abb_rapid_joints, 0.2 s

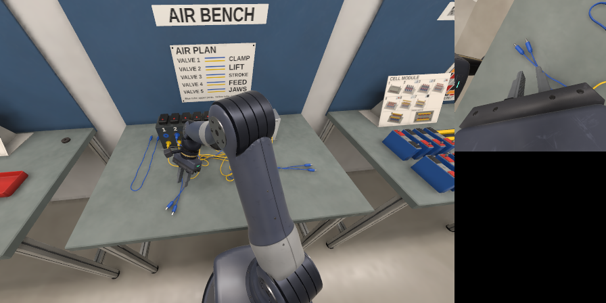R joints -26 41 81 29 73 -124, 416 285 83, -37 34 -87, 68 73 -1, 26. Torso joints 480. Base. Camera 21 145 657, 69 -8 -72, -11 -99 0
MoveAbsJ [-25.5,40.9,81.0,29.0,72.6,-123.8], vmax, fine, tool0;
g_MoveTo 25.5;
Set_torso [480.3];
Set_base [0.0,0.0,0.0];

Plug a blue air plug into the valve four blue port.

MoveAbsJ [-31.2,42.7,79.9,25.7,76.0,-132.2], vmax, fine, tool0;
